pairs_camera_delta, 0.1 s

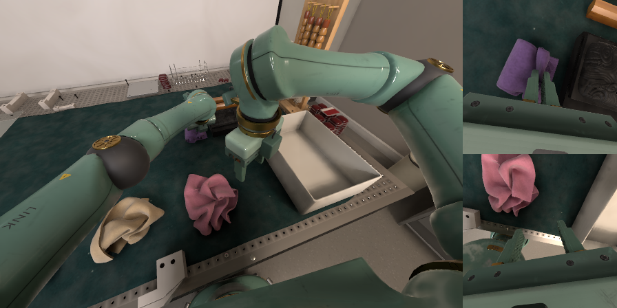R 44 29 356, 0 64 76, 69 -56 47, 59. L -144 -113 681, -24 19 95, 90 -32 30, 7. Base. Camera 1290, 0 -65 -76

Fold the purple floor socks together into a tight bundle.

R: position x=+0 y=+0 z=+0 | L: position x=+3 y=+1 z=+2 rotation rx=+0.2 ry=+0.2 rz=-0.2 grip=+21 | base forward=+0 left=+0 turn_left=+0.0
